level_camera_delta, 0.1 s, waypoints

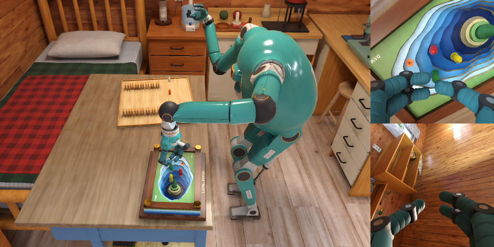R 45 577 1741, -42 -56 -72, 87 -47 -15, 20, tips 0 -20 145, 12 18 147, -12 18 147. L -48 850 836, 1 100 0, -64 1 -77, 5, tips 0 12 130, 12 -10 131, -12 -10 131. Base. Camera 1765, 0 62 78, 100 0 0

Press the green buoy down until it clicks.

R500499500500500500501i500500500m500501500 L500500500501500499495t500495500i500505500m500505500 B500500501
